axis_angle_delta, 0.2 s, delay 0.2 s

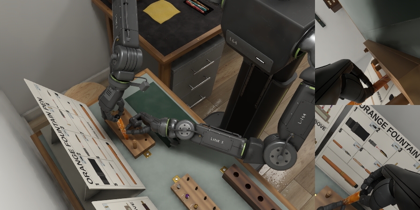R 580 -114 173, -12 6 -99, 99 1 -12, 10, tips 12 29 104, 20 50 105, 5 51 105, -8 33 49, -18 33 45. L 556 -102 69, 96 -26 -14, 26 97 0, 0, tips 13 -35 103, 14 -47 105, 5 -37 58, -8 -34 52, -18 -34 47. Base. Camera 791 344 917, -37 -45 -81, -78 63 0

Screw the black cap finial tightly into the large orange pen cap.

right position: 0.2 0.0 0.0; rotation: 0.10 -0.07 0.99 30.4; gripper: 1.7; thumb: 0.0 -0.5 0.0; index: 0.0 0.4 0.0; middle: 0.0 0.4 0.0; ring: 0.0 0.0 0.1; little: 0.0 0.0 0.0
left position: 0.4 0.0 -0.1; rotation: 0.42 0.27 0.87 0.2; thumb: 0.1 -0.4 -0.1; index: 0.1 0.6 -0.2; middle: 0.0 0.0 -0.1; little: 0.0 0.0 0.0
base: 0.0 0.0 0.0
